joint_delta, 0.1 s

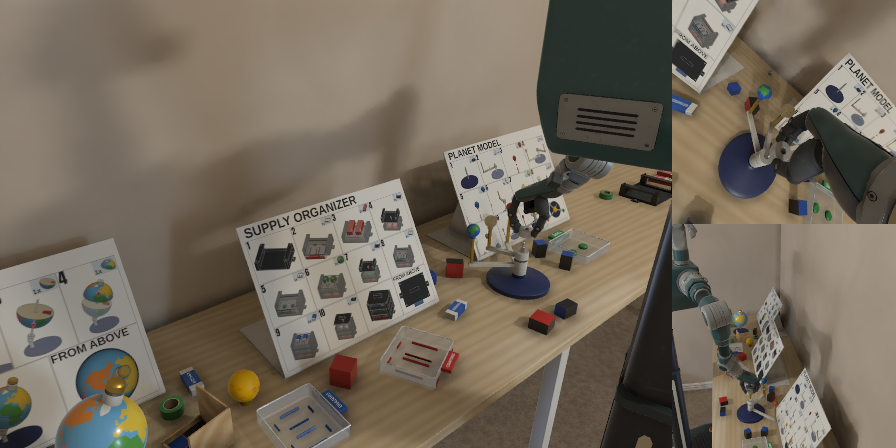R joints 45 94 -124 117 -42 -40 137, 214 -406 150, 0 0 -100, 97 -23 0, 24, tips 14 27 124, 24 65 125, 7 66 125, -10 43 55, -22 41 51. Torso joints 905. Base. Camera -50 750 709, 51 -74 -44, -83 -56 -2

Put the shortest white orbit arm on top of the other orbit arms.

R500496499496499499503485t501519494i499492498m500490496r500500500l501500501 B500500500
